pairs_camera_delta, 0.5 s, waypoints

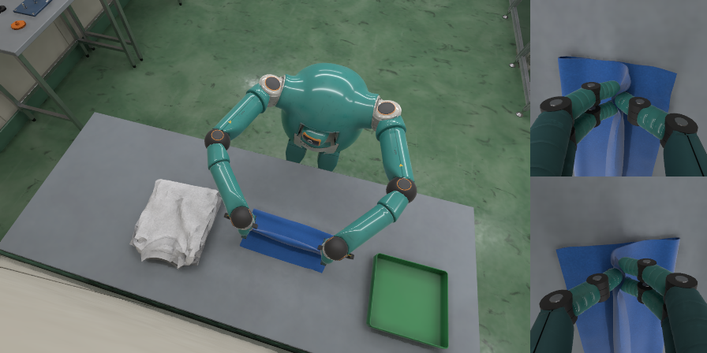R -66 204 1194, 5 30 95, 31 -91 27, 0, tips 0 -5 143, 12 8 146, -12 8 146. L 232 295 1149, 5 30 95, -31 91 -27, 0, tips 0 5 143, 12 -7 145, -12 -7 146. Base. Camera 1218, 1 -47 -88

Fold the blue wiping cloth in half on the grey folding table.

R: position x=-10 y=+32 z=+18 rotation rx=+1.9 ry=+0.7 rz=-0.3 thumb thumb_x=+0 thumb_y=+9 thumb_z=-4 index index_x=+0 index_y=-9 index_z=-4 middle middle_x=+0 middle_y=-8 middle_z=-4 | L: position x=-9 y=+32 z=+17 rotation rx=+1.9 ry=+0.6 rz=-0.3 thumb thumb_x=+0 thumb_y=-9 thumb_z=-4 index index_x=+0 index_y=+8 index_z=-3 middle middle_x=+0 middle_y=+9 middle_z=-4
